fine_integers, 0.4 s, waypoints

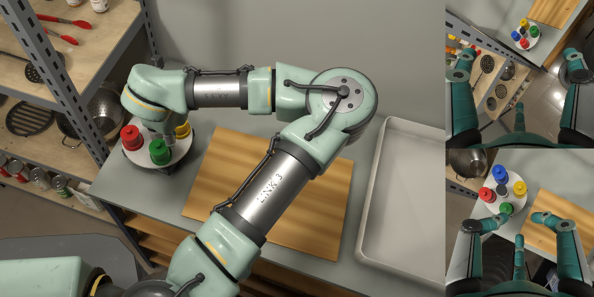R 459 -200 1108, 43 2 -90, -39 -90 -21, 44, tips 0 -30 147, 26 15 147, -26 15 147. L 373 135 1263, 46 -51 -73, -80 -60 -8, 142, tips 0 82 147, 71 -41 147, -71 -41 147. Base. Camera -30 -308 1784, 52 0 -86, -5 -100 -3
45912,-19966,110825,-28770,6692,-6500,4437,0,-3002,14693,2648,1495,14692,-2624,1482,14688,37303,13510,126270,24036,-12445,9960,14210,0,8201,14657,7110,-4105,14652,-7109,-4106,14652,0,0,0

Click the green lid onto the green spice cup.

done
